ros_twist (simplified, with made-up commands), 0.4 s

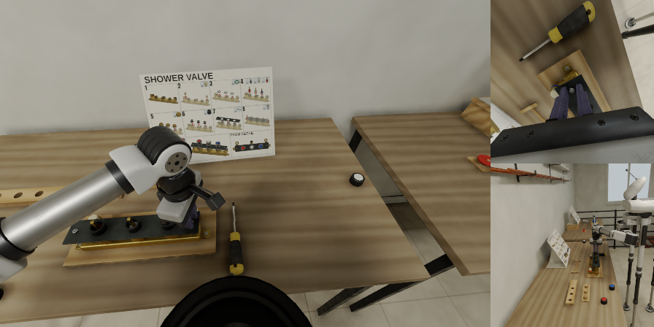R 508 96 99, 1 1 -100, -95 31 0, 16. Base. Head -6 47. Camera 249 -8 557, 68 -7 -73, -10 -100 0

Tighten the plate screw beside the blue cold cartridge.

twist: {linear: {x: 0.000, y: 0.000, z: 0.002}, angular: {x: 0.00, y: 0.01, z: 1.18}}
gripper: {position: 0.016}
cmd_vel: {linear: {x: 0.000, y: 0.000}, angular: {z: 0.000}}
head: {pan: 0.00, tilt: 0.00}
